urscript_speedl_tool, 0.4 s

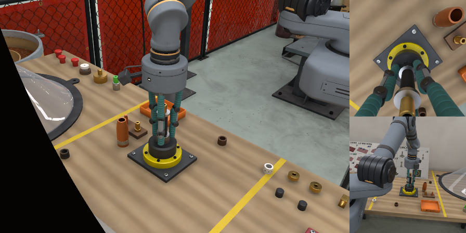R -10 478 653, 0 100 -1, -78 0 62, 33. Base. Camera 558, 2 55 84, 100 -4 0

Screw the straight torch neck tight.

speedl(in_tool([0.000, 0.000, 0.000, 0.00, 0.00, 0.07]), a=5)
rq_move(252)
set_base([0.000, 0.000, 0.000])
